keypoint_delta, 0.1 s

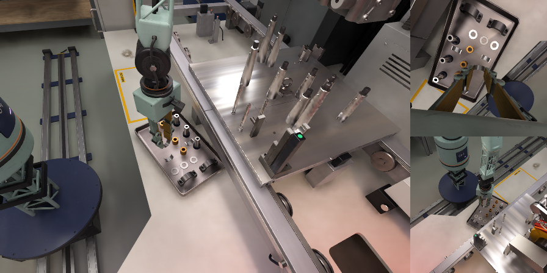R -97 636 475, 1 100 0, -56 0 -83, 35. Base. Camera 727, 7 79 61, 100 -9 0

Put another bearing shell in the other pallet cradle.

R506457494495500496500499504
